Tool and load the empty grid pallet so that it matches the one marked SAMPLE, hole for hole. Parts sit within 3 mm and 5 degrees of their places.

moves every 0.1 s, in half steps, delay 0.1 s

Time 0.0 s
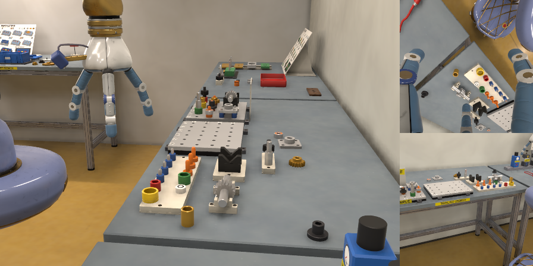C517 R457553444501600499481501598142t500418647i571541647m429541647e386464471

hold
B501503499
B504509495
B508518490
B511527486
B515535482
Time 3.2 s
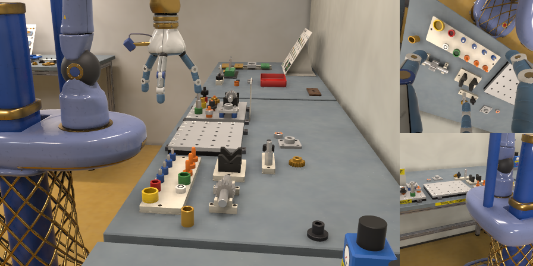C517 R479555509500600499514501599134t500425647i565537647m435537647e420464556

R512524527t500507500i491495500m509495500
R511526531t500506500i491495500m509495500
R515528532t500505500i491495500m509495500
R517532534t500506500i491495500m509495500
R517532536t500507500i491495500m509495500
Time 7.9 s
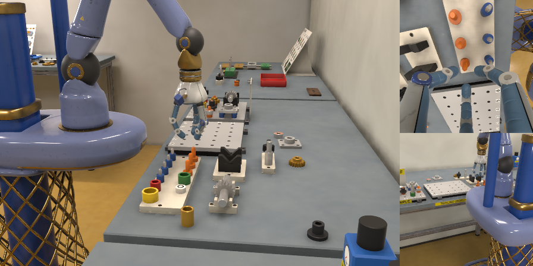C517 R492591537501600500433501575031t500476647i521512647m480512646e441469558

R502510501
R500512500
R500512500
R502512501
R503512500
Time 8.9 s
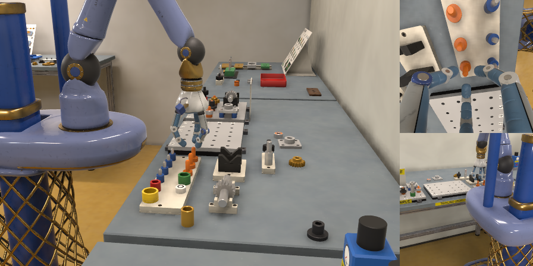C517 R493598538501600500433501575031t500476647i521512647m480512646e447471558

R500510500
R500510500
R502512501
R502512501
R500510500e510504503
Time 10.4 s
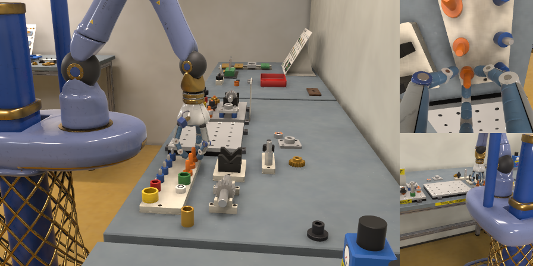C517 R494606538501600500433501575031t500476647i521512647m480512646e455475557

Rt500505500i495498500m503498501
hold
Rt500505500i495497500m504498500
Rt500505500i495497500m505497500
Rt500505500i495497500m505497500
Rt500505500i495497500m505497500
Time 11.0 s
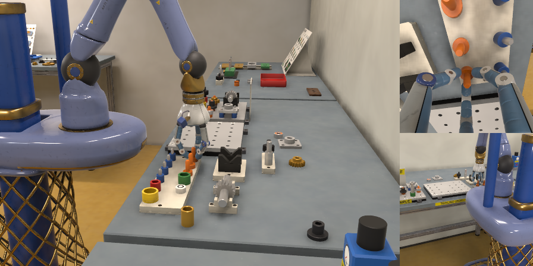C517 R494606538501600500433501575020t500482647i515509647m484509647e455475557

Rt500505500i495497500m505497500
Rt500505500i495497500m505497500
Rt500505500i499499499m501500499
Rt500504498i493496496m507496496
Rt500510494i485491491m515492491
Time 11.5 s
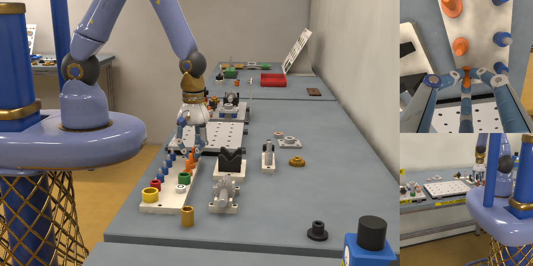C517 R494606538501600500433501575011t500488648i512507648m487507648e454474557

Rt500515490i478487485m522487485
Ri477487485
hold
hold
hold
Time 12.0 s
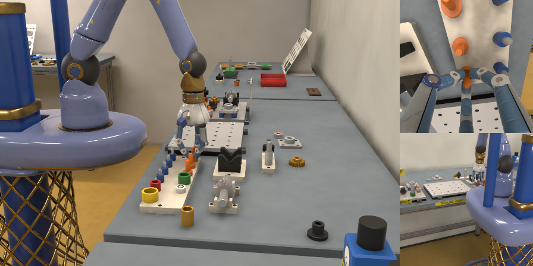C517 R494606538501600500433501575011t500489646i512507648m487507647e454475557

R501496498
R501490498
R500486500
R503486500
R503488500
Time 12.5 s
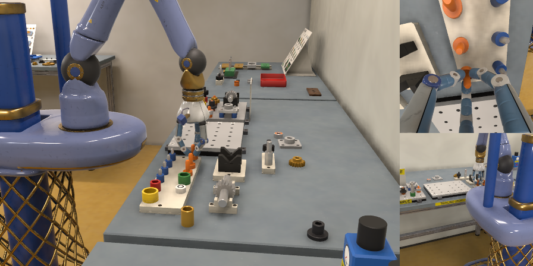C517 R494604538501600500433501575011t500489646i512507648m487507648e453474557

R500488500
R500488500
R500488500
R500490500
hold
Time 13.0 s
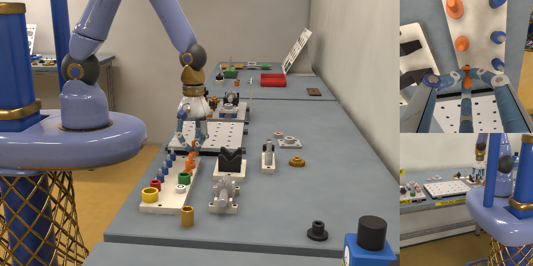C517 R494601538501600500433501575011t500489646i512507648m487507648e450472558

hold
hold
R500488500
R499476502
R499466507
R502462517
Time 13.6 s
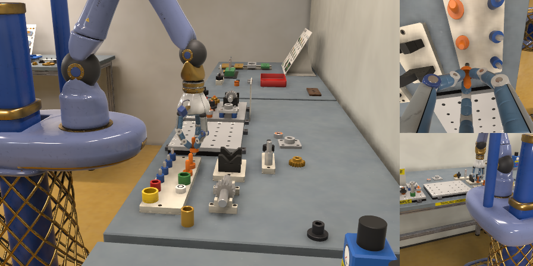C517 R494598538501600500433501575011t500489646i512507648m487507648e448471558

R503476535
R503492554
R503498564
R503496564
R504498562
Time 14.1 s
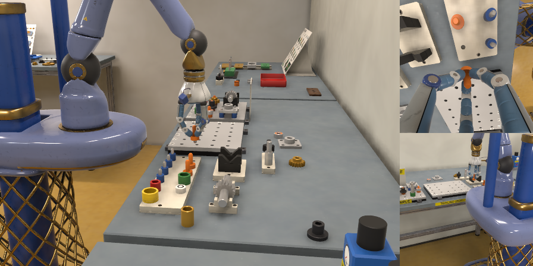C517 R495593549501600499433501575011t500489646i512507648m487507648e443469562

R506500561
R505504552
R502508542
R501516524
R501520508
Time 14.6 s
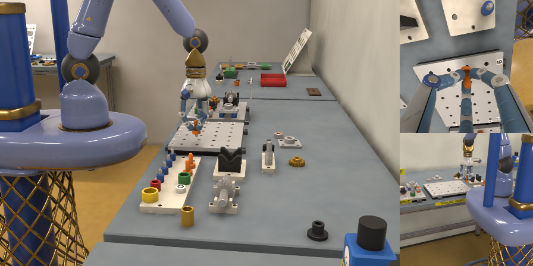C517 R496594564501600499433501575011t500489646i512507648m487507648e443469566

R502514501
hold
hold
R500500500501500498500
hold
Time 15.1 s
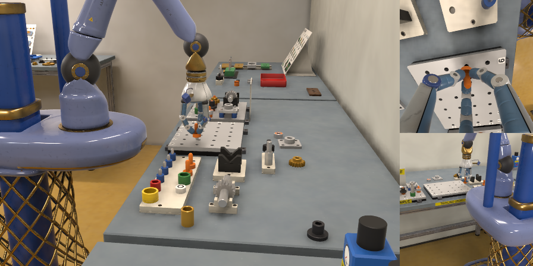C517 R496596565501600500433501575011t500489646i512507648m487507648e445470567

hold
R502504501500500503500
R502506504502500504500
R503508502503500505500
R500508500503498505500
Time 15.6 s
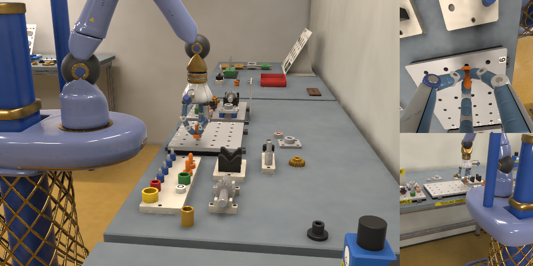C517 R496598566499600501433499575011t500489646i512507648m487507648e447471567

R500506500502500504500
R500504500500500503500
hold
hold
hold
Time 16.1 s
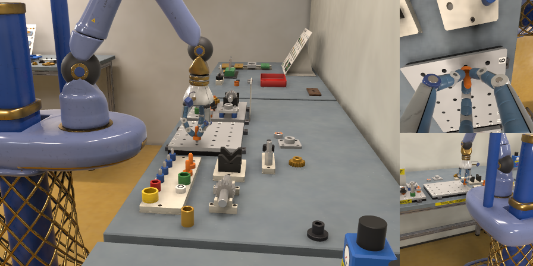C517 R496599566496600502433496574011t500489646i512507648m487507648e449472567

R500500500
hold
R500504500
R500506500
R500508500
R500508500
R500508500
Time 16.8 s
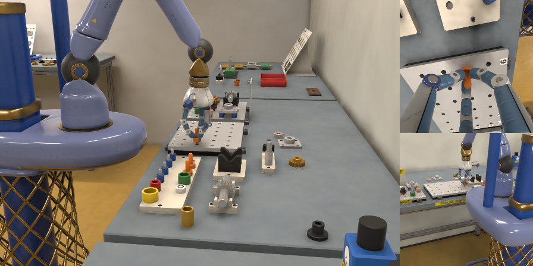C517 R496600566496600502433496574011t500489646i512507648m487507648e450473567

R500508500
R500508500
R502510501
R502508501
R502506501
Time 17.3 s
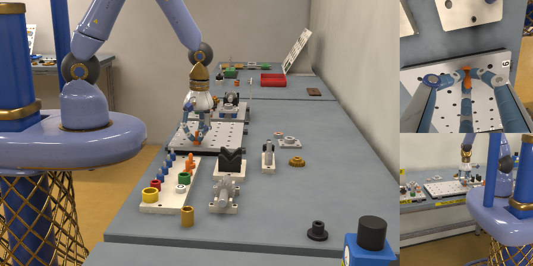C517 R496603566496600502433496574011t500489646i512507648m487507648e452474567

R500506503
R500500500
R502500501
hold
hold
hold
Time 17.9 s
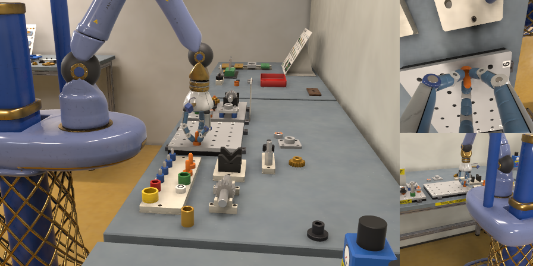C517 R496603566496600502433496574011t500489646i512507648m487507647e453474567

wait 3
R503500502
R503502502
R503504502
R503506502
hold
R502500501500500500500
hold
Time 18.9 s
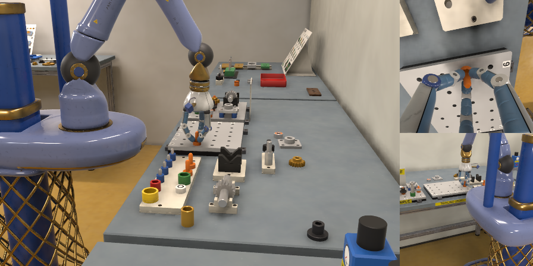C517 R496603566496600502433496574011t500489646i512506648m488507647e453474567

hold
hold
hold
hold
R500500500
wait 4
Rt500514492i479488486m520488487
Rt500505496i489494492m511494493
Rt500493500i502502498m498501498
Rt500489501i508505499m493504500
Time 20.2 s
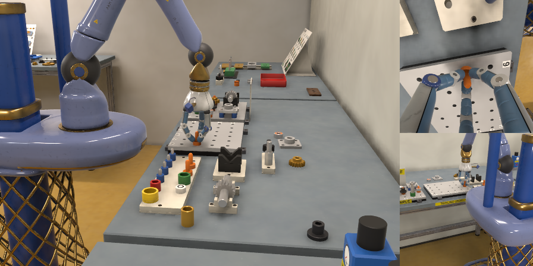C517 R496603566496600502433496574011t500488646i512506648m487507647e453474567

Rt500488501i508506500m492506500
Rt500493501m493505501
Ri503502500m497502500
hold
hold
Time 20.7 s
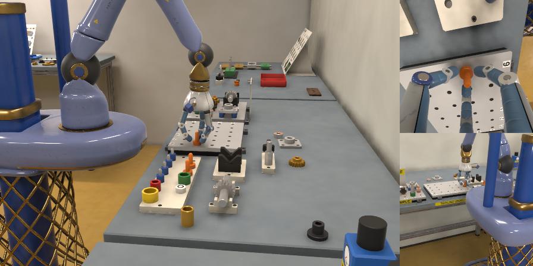C517 R496603566496600502433496574031t500477647i520512646m480512647e453474567

Rt500501500
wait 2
R499490502
R500478503501502498500
R500468503501504498500
R500462500500504500500
R499462489498504499500
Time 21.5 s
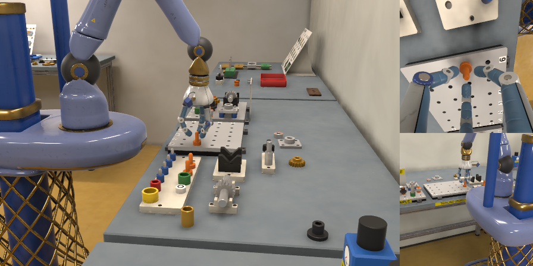C517 R496598566497600502434496575030t500477647i520512646m480512647e449472567

R494466475498504499500
R494480457498506499500
R495492445500506500500
R493498438500506500500
R491498434498506499500
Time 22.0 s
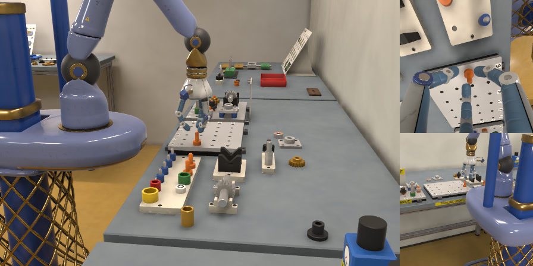C517 R495592556498600502438497579030t500477647i520512646m480512647e443469563

R491498434497506498500
R494498434498506499500
R496500438498506499500
R496502438498506499500
R495500442498506499500
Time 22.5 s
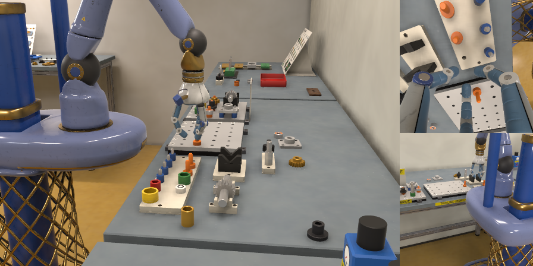C517 R493592539500600501443499582030t500477647i520512646m480512647e443469558

R494500447498506499500
R495506455498504499500
R496514463498504499500
R499520479498504499500
R501522493
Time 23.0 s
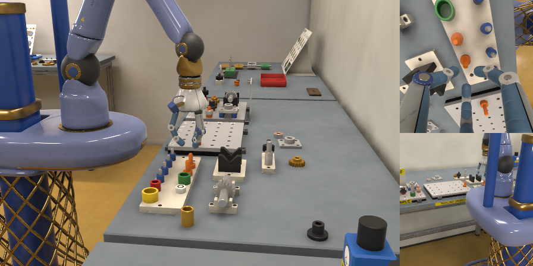C517 R492594526501600501447500585030t500477647i520512646m480512647e445470554

R500514500
R500504500
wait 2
R500502500
R500506500
R500510500
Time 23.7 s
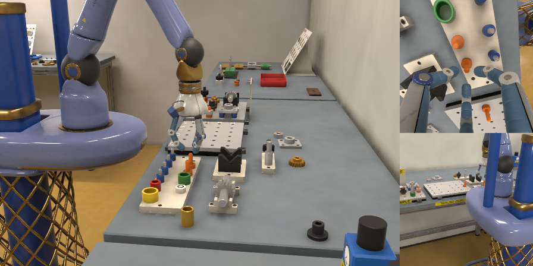C517 R492597526501600500447501585030t500477647i520512646m480512647e447472553

R497512500
R497510500
R498510499
R500510500
R500510500e511504506
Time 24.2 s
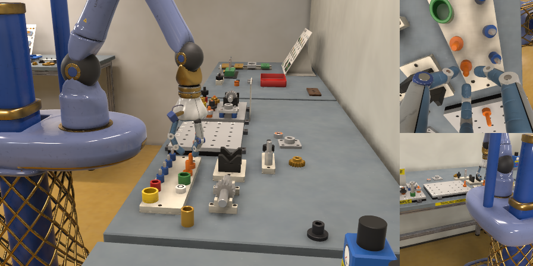C517 R492600526501600500447500585030t500477647i520512646m480512647e449473552

R498510499
R498510499
R500510497
R501510498498500499500
R500510500
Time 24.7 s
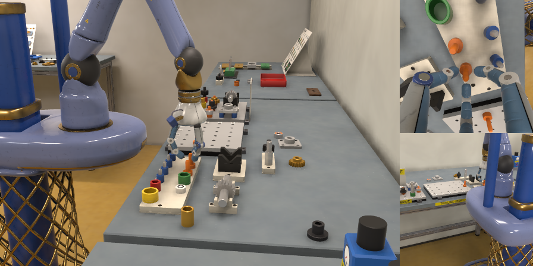C517 R492603526501600500447500585030t500477647i520512646m480512647e452474552

R498510499
R500510497
R501508498
R500504500
hold
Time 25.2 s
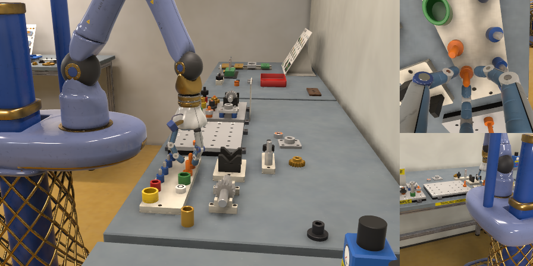C517 R492605525501600500447501585030t500477647i520512646m480512647e454475551

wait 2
Rt500505500i496498500m504497500
hold
Rt500506500i496498500m504497500
Rt500506500i496498500m505498500
Rt500505500i496498500m505498500
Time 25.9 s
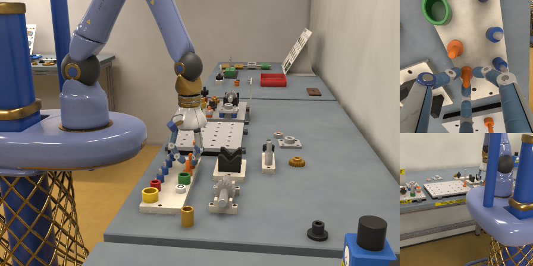C517 R492605525502600500447501585022t500482647i517510646m483509647e454475551

Rt500506500i496498500m505498500
Rt500506500i496497500m505497500
Rt500506500i496497500m505497500
Rt500500499i496497500m500499499
Ri496497500
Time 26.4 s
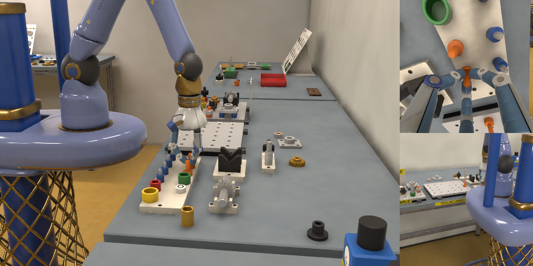C517 R492605525502600499447501585010t500489648i512507647m488507648e454475551

Rt500507497i495497497m507495496
Rt500514494i489494493m515491492
Rt500516493i487493491m518490490
Rt500514493
hold
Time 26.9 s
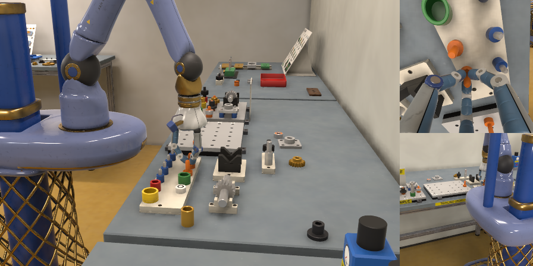C517 R492606525502600499447501585007t500491647i510506646m489507647e454475551

R500496500t500512494
R500492500
R500490500
R499490502
R499488502
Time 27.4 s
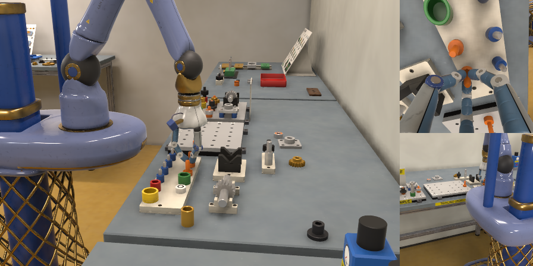C517 R492604525502600499447501585006t500491647i510506646m489507647e453474552

R500488500
R500488500
R500490500
hold
hold
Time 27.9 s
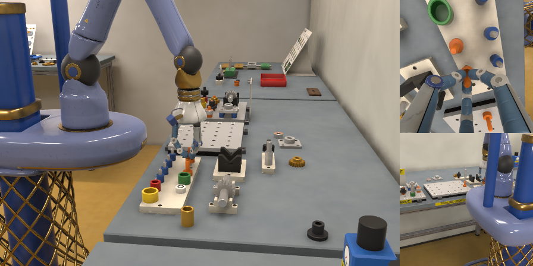C517 R492601526502600499447501585006t500491647i510506646m489507647e451473552

hold
R500490500i486493491m515489491
R499480502
R499472502
R500466500
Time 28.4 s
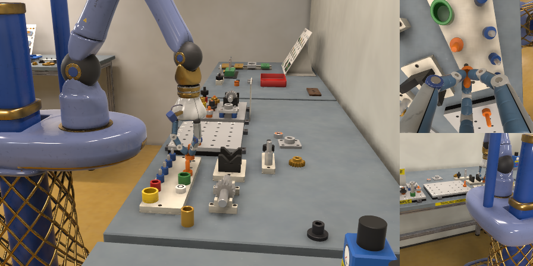C517 R492598526502600499447501585006t500491647i510506646m489507647e449472553

R501462498
R502462501
R500466513
R502470527
R504480544
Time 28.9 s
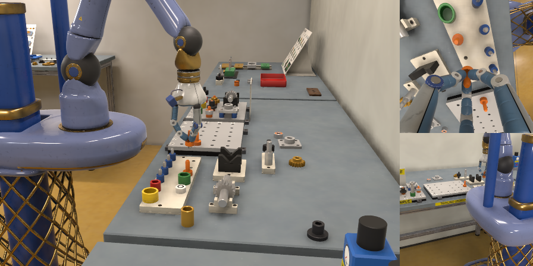C517 R492589527502600499447502585006t500491647i510506646m489507647e442469555

R505492555
R507498559
R508498560
R507500562
R506500561
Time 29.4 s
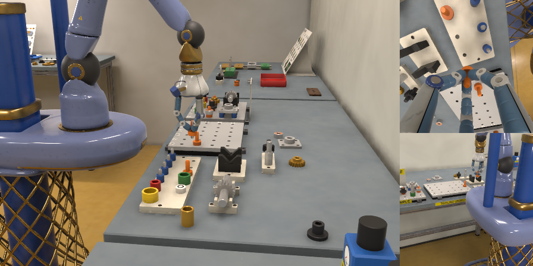C517 R493587543502600499447502585006t500491647i510506646m489507647e438467559

R504500562
R505500565
R508498567
R511498567
R511500567
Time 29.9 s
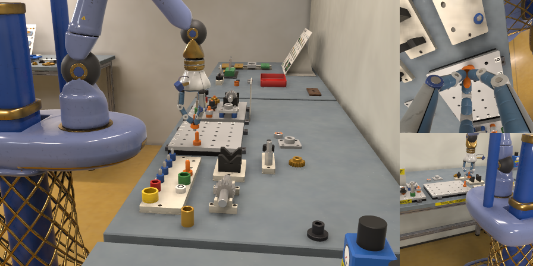C517 R495587560502600499447502585006t500491647i510506646m489507647e437467563

R509502569
R511500570
R511500567
R509500566
R510500564
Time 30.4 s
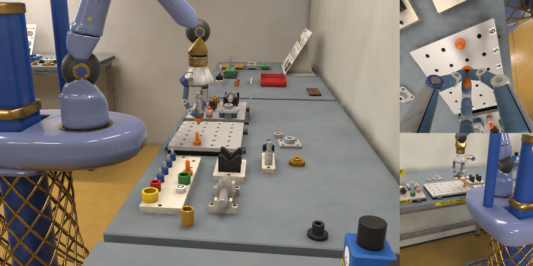C517 R498587579501600499447502585006t500491647i510506646m489507647e440468568

R509500566e513508528
R508502565
R508502565
R507502562
R508500557
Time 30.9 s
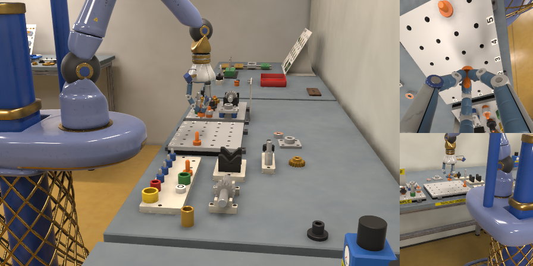C517 R500587597501600499447502585006t500491647i510506646m489507647e443470575

R506498553
R506498551
R506500548
R505512539
R505524527t499512494m517490490
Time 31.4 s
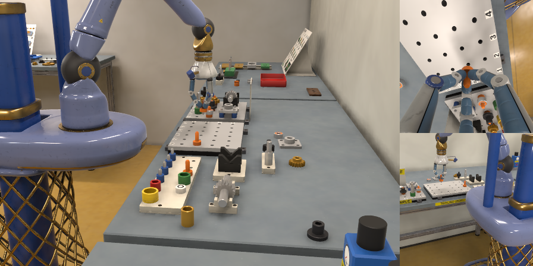C517 R502588611501600499447502585006t500491647i510506646m489507647e446473581

R503528515
R502528504
R498526499
R498522499
R498512499
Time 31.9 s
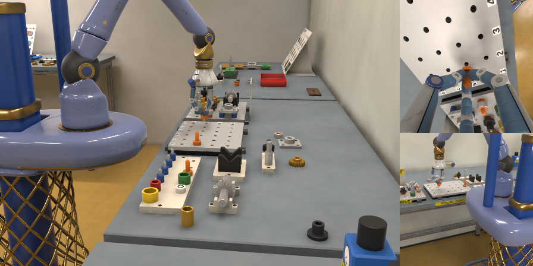C517 R502595614501600499447501585006t500491647i510506646m489507647e451476585

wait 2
Rt499512494
R500500500t499512494
R501502498t499512494
R501504498501500498500t499512494
R500508497501500496500t499512494
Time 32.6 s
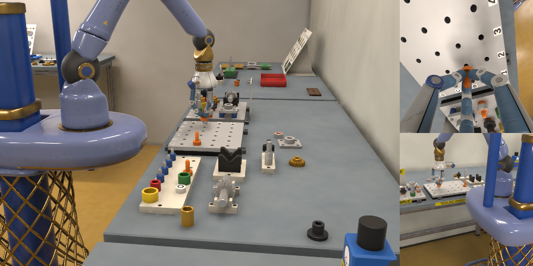C517 R502597613502600499447501585006t500491647i510506646m489507647e452477585

R500508497501500496500t499512494
R501508498501500496500t499512494
R501506498501500496500t499512494
R500504500t499512494
R500500500t499512494
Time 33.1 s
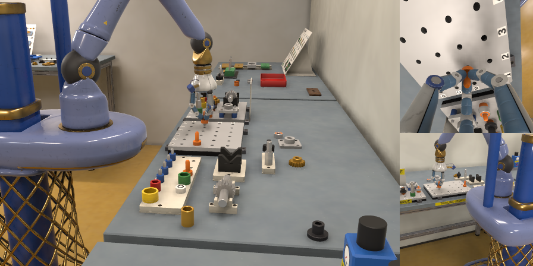C517 R503599613505600500447502585006t500491647i510506646m489507647e452477585

Rt499512494
Rt499512494
R500500500t499512494
R500502500t499512494
R500504500t498511494
R498506499t498511494m517490490
R498506499t498512494i486493492
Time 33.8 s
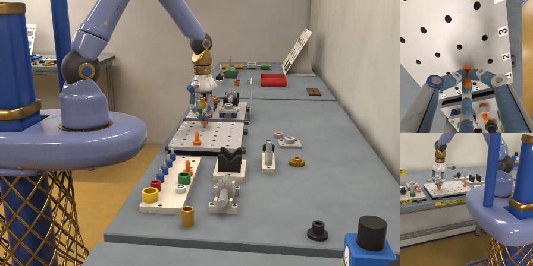C517 R503599613506600501447503585006t500492647i510506646m489507647e452477585

R501508498t498512494
R500508500t498511494
R500508500t498511494
R500508500t498511494
R500508500t498511494
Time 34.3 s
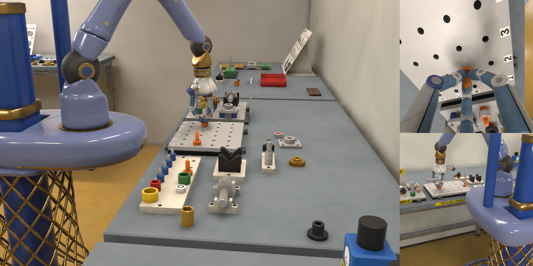C517 R503602613506600500447503585006t500492647i510506646m489507647e453478586

R500508500t498511494m518489489
Rt498511494
R498504499t498512494i485493491
Rt498514492i483491489m520488487
Rt498515492i481490488m522487486
Rt498516491i480490487m523486485
Rt498516491m522486485
R500500500t498515491m522487486
Rt498515491
Rt498516491
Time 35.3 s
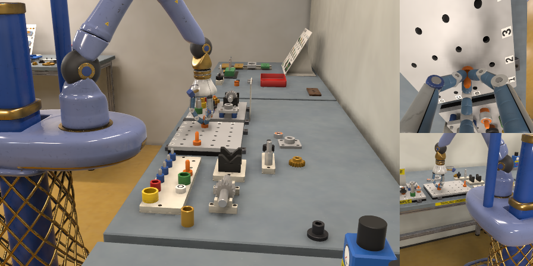C517 R503603613506600501447503585006t500492647i510506646m489507647e454478586

Rt498515491
Rt498513493i483491489m519489488
Rt499506497i493496496m508495496
Rt500499500i501500500m499500500
Rt500499500i501501500
Rt500498500i501501500m499501500
Ri501501500m499501500
Rt500495500i504502500m497502500
Rt500488499i510505500m491505499
Rm492504499
Rt500492500i506503501m495502500
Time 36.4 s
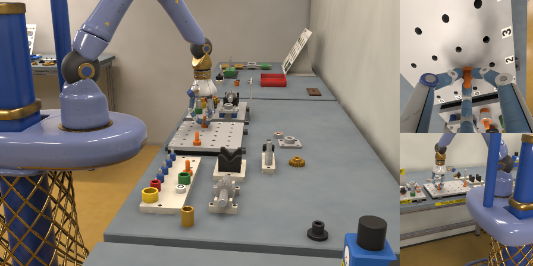C517 R503603613506600500447503585023t500482647i517510646m483511647e454478586

Ri501501500m499500500
hold
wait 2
R500492500
R500484500
R502476501
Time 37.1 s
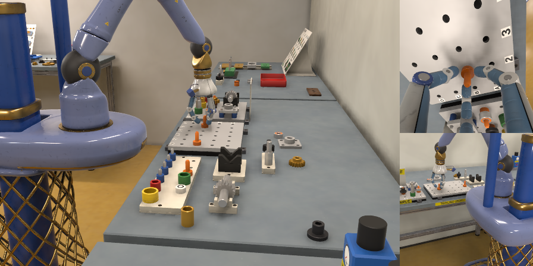C517 R503602613506600500447503585030t500477647i520512646m480512647e454478586

R500470500
R498466496
R498466486
R496476469
R494486457
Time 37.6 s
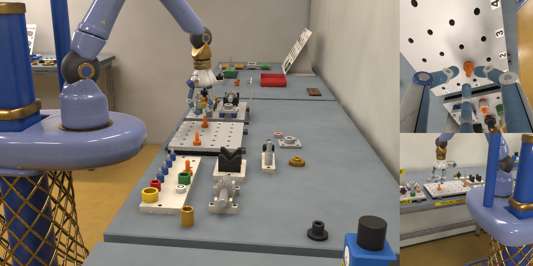C517 R502594611506600501447503585030t500477647i520512646m480512647e449475583

R494494449
R495498445
R493500441499500502500
R491500437
R488500434
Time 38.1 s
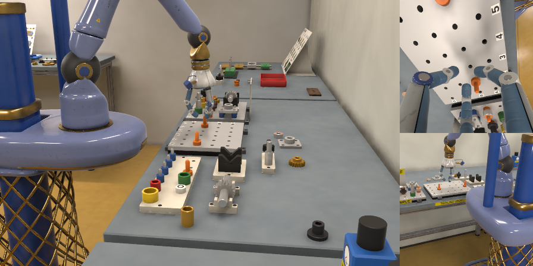C517 R501593596505600501447502585030t500477647i520512646m480512647e446472576

R489502433499502502500
R491500431
R493496431499500502500
R492496430
R492500430
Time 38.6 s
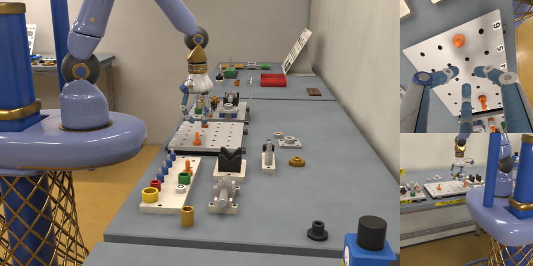C517 R498592578504600500447502585030t500477647i520512646m480512647e443469569

R491500431499500502500
R491498431
R492496430499500502500
R492498427
R492500427499500502500
